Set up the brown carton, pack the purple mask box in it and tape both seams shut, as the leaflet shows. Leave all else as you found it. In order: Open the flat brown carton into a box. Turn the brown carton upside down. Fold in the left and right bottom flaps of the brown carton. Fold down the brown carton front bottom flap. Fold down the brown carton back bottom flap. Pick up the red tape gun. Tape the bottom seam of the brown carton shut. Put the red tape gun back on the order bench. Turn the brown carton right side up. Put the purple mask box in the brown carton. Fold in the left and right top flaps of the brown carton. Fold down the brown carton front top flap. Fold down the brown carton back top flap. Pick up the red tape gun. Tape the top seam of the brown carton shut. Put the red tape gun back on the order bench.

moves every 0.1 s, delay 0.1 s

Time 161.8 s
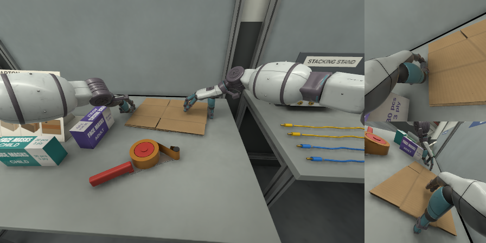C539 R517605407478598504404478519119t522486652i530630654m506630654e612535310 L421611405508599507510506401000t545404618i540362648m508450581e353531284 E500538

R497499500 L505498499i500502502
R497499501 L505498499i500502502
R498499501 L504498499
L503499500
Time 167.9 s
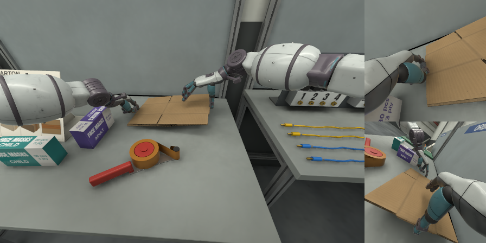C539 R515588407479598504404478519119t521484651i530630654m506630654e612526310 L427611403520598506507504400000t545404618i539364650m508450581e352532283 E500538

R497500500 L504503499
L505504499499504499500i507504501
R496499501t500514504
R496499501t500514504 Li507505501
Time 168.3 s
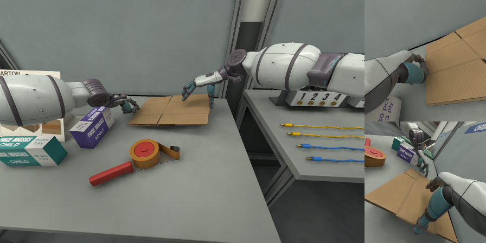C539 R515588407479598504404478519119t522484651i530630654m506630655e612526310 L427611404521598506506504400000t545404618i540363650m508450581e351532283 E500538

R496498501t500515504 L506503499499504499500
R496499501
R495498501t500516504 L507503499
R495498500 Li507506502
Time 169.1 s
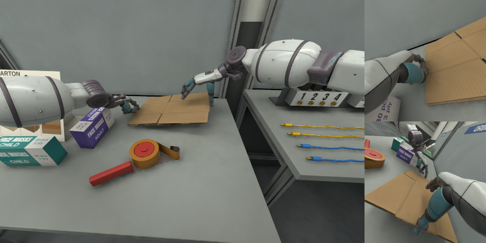C539 R514586407479598504404479519119t522483651i530630654m506630654e611524310 L427611404523597506506505400000t545404618i539362649m508450581e351533282 E500538

R495497501t500521506 L509503498499506499500
R495497501 L509503498499506499500i509508502
R495497500t500522506 L510503498499506499500
R496497500t500523506 L510502498499506499500
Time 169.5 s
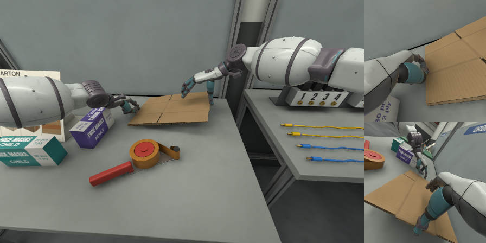C539 R514584407479598504404479519119t521483650i530630654m506630654e611523310 L428611403525597506506505400000t545404618i539362649m508450581e351533282 E500538

Rt500524506 Li510509502
R495501501t500524506 Li510510503
L509502498499507500500
Rt500524505 Li511511503
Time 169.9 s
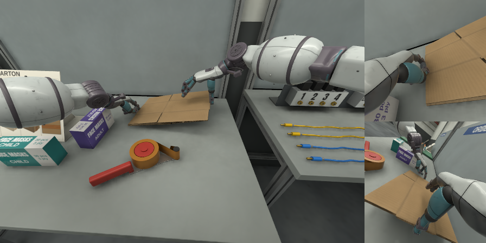C539 R515583407480598504404479519119t521484651i530630654m506630654e611522310 L428611403525597506507505400000t545404618i539362649m508450581e351534282 E500538

Rt501525506
Li511512503
R495500500501499504500t501526506
R496498500501499507500
R497498500502500508500t501527506 Li511512503
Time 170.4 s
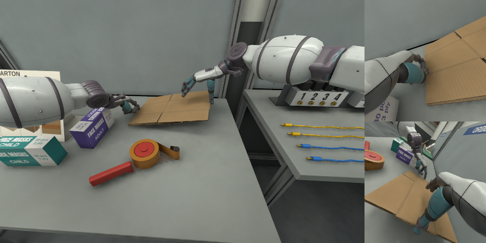C539 R515582407479598504404478519119t521484651i530630654m506630654e611523310 L428611403526596506506505400000t545404618i539362649m508450581e351534282 E500538

R497499500502500508500 Li512513503
R496499500502500508500
R495499499501499508500
R495498499501499509500 Li512513503
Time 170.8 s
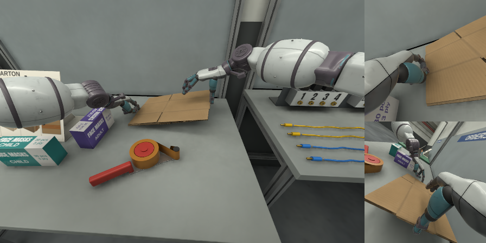C539 R515580407471595507406470519119t522485651i530630654m506630654e615526308 L428611404526596506507505400000t545404618i539363649m508450581e351534282 E500538

R496499500501500509500
R497500500501500509500 Li511512503
R498500500502499508500t500518503
R498500500502499508500t500516503 Li508509502
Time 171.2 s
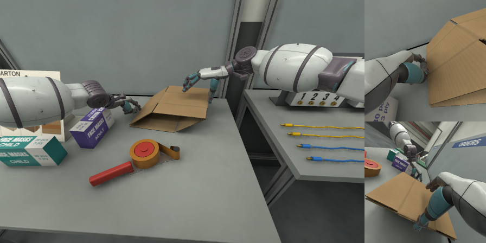C539 R515578407463592508409462518117t522492654i530630654m506630654e618530306 L429611403526596506505504400000t545404618i543367650m508450581e351534282 E500538

R499501500502500508500t500514502 Li508508502
R499501500501500509500t500513502 L507502499499505500500i507507502
R499501500501500509500t500511502
R499501500501500509500t501509502 Li506506501
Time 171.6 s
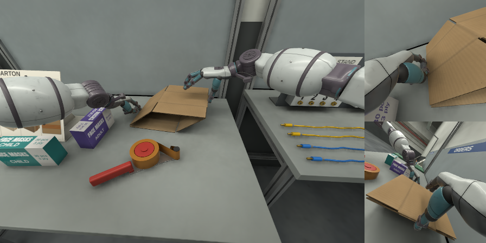C539 R516576407455589509413454517116t521494654i530630654m506630654e620534305 L429611403526596506505504400000t545404618i543367651m508450581e351534282 E500538

R499501500502500508500t501508502 Li506505501
Rt501507502
R497503501t501507502 Li505503500
R496503501500499503500t501507502
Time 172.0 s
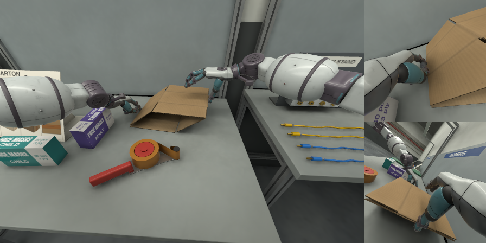C539 R517575407449585511417448517119t521490653i530630654m506630654e622538303 L429611403526596505505504400000t545404618i543368651m508450581e351534282 E500538

Rt501508502 Li504502500
Rt501508502 Li504502500
Li503502501
R497502500 L506502499i503501501
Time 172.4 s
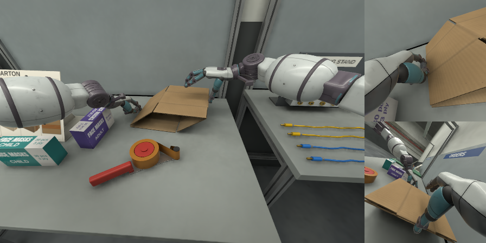C539 R516575407448585510417447516119t521488652i530630654m506630654e622539304 L429611403526596505504504400000t545404618i543367650m508450581e351534282 E500538

R496499500500500500500 L508502498499504499500
R495495500500500499500t501509502 L510502497499504498500i503501500
R494493500500500499500 L510502497499504497500i503502500
R495493499499500499500t501508502 L510502497499504497500
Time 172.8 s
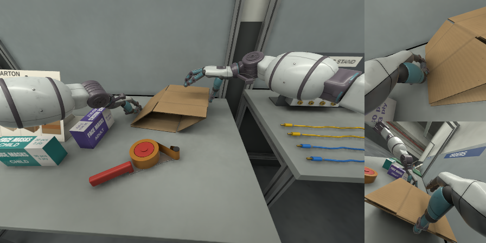C539 R516574406449586510416448516119t521487652i530630654m506630654e621537304 L431611403528596505503504400000t545404618i541364650m508450581e351534282 E500538

R495494499499500499500 L510502497499504497500
R495494500500500499500 L511502496499504497500e501499501
R495495500500500498500 L511501496500504497500
R495496499500500498500 L511501497500504497500
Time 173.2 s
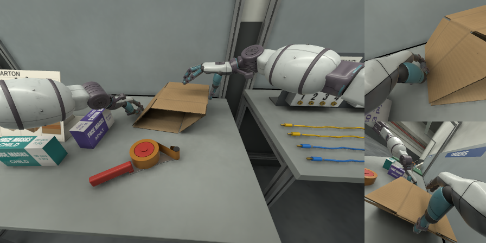C539 R515570406453587510414452517119t522487652i530630654m506630654e621533304 L434612401532595503502503400000t545404618i540363649m508450581e351535282 E500538

R495496499499500499500t501507502 L511501497499504497500
R495496500499500499500 L512501497499504497500
R495497500500499498500 L512501496500504497500i504504502
R495497499500499498500 L512501496500503497500
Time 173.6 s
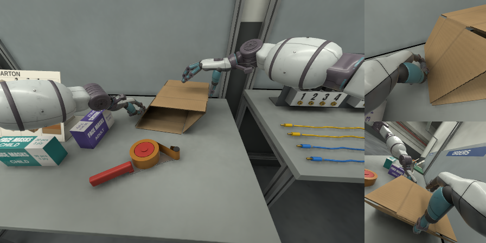C539 R514567406456590509412455518119t522486652i530630654m506630654e619529305 L437612400536593502500503400000t545404618i540363649m508450581e351535282 E500538

R495498499499500499500 L512501496500503497500
R495498499499500499500 L513501497500504497500
R495499500500500499500 L512501497500504497500i505503501
R495500500500500499500 L512501497500504497500
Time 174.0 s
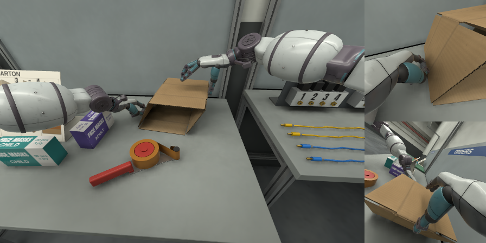C539 R513565405460591508411459518119t522487652i530630654m506630654e618525306 L441612399540592502499503400000t545404618i540364650m508450581e351537282 E500538

R496500499499500498500 L512501496500503497500i505502500
R496500499 L513501496500503497500i505502500e502499503
R495500500500500499500t500506501 L513501496500503497500
R496502500500500498500 L513500497500503497500
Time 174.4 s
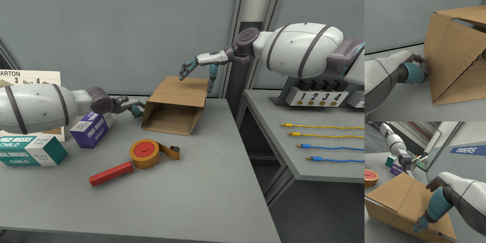C539 R511563405464593507409463518119t522489652i530630654m506630654e616521306 L445612398544590501497503400000t545404618i541364650m508450581e351537283 E500538

R496500500500500498500t500504500e497501502 L513500497500503497500i503502500
R497500499499500498500t500501500 L512500496500503497500i501501500
R497499499499500498500 L511500496500502497500
R497501499500500498500t500501500 L510502496500502497500
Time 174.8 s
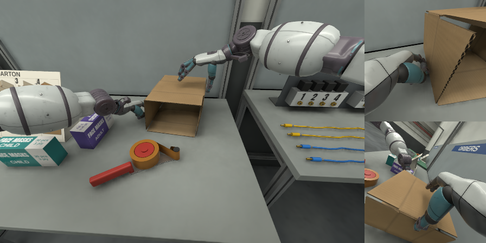C539 R510563405467594506408467518119t522491652i530630654m506630654e615521307 L450613396548588500495503400000t545404618i543366650m508450581e352538283 E500538

R496500500500500498500 L510501497500502497500i500501500
R496500500499500497500t500502500 L511501497500502497500i499500500
R497500500 L511501497500501497500
R497500499500500498500 L509501497500501497500
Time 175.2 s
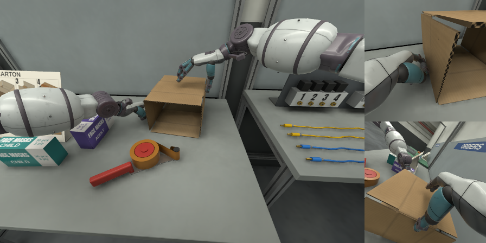C539 R509564405471596505406471519119t522490652i530630654m506630655e613519308 L455614395551586499493503400000t545404618i542365649m508450581e353540284 E500538

L506501498
Li500501501
hold
hold
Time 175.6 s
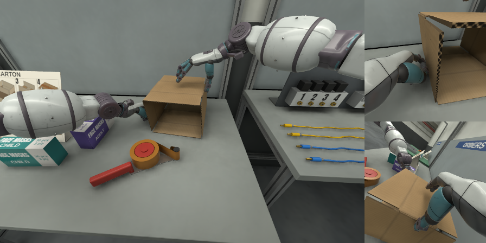C539 R508563404473596505406472519119t522491652i530630654m506630654e612518308 L457614394554584499493503400000t545404618i540364650m508450581e353541284 E500538

hold
Li501500500
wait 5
Li500500499
hold
hold
Li501501500
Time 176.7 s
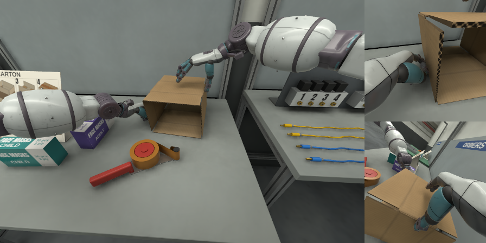C539 R508564404473596505406472519119t522491652i530630654m506630654e612518308 L457614394554584499492503400000t545404618i540364649m508450581e353541284 E500538

Rt500501500
Li500502501
Rt500502501 Li500502501
hold
hold
hold
Rt500501500 Li501501501
hold
hold
Li501500500
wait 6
R499501500500500499500 L503501499501502499500
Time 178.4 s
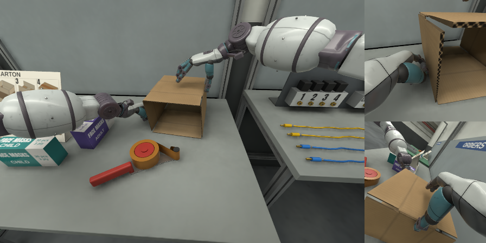C539 R508564404473596505406472519119t522490652i530630654m506630654e612518308 L457614394554584499493503400000t545404618i540364650m508450581e353541284 E500538

R498501500500500498500t499501500 L505502499502504498500
R497501500499500498500 L507502498502505497500
R497502500499500498500 L507502498502505497500
R498503499500500498500 L507503499502505498500
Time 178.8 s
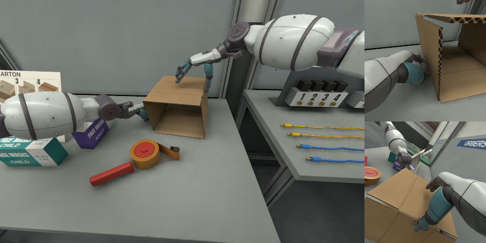C539 R508564404475597505405475519119t521490652i530630654m506630654e611517309 L459614393556583498488506401000t545404618i540364650m508450581e353542284 E500538

R498502499500500498500 L506503499503504498500
R498502499500500498500t500502500 L506503498503504497500
R497503500499500498500 L506502498502505497500
R497503500499500498500t501501500 L506502498502505497500
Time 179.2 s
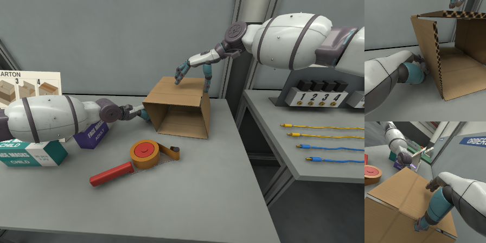C539 R507565404478598504404478519119t521491652i530630654m506630655e610516309 L462615393559581498482510402000t545404618i540364650m508450581e353544284 E500538

R498503499 L507503498503504497500
R499503499 L507503498503504497500
R499504499 L507503498502504497500i501500500
L506502499502504497500
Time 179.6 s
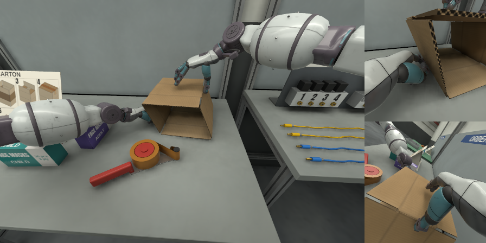C539 R506566404480598504404480519119t522490652i530630654m506630654e609515310 L464616392562579497477514404000t545404618i540364650m508450581e354549284 E500538

R499503500 L504502500502503498500
L503504499501502499500
hold
Li501499499
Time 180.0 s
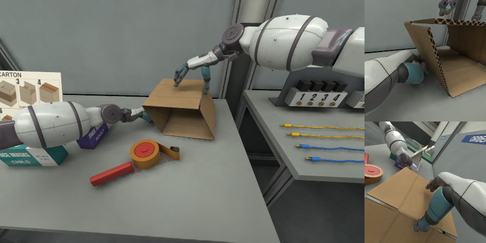C539 R506567404480598504404479519119t522490651i530630654m506630654e609516311 L466616393563578497474517405000t545404618i540365650m508450580e354553284 E500538

hold
Li502498499
hold
hold
hold
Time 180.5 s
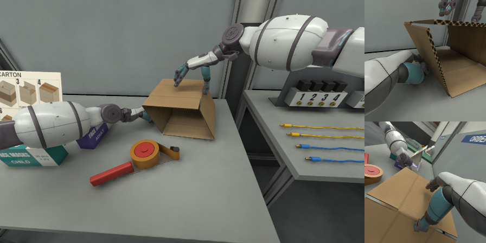C539 R506567404480598504404479519119t522490651i530630654m506630654e609516311 L466615393563577497474517405000t545404618i540364649m508450580e354553284 E500538

R498502503 Li502499500
R498503503
hold
hold
hold
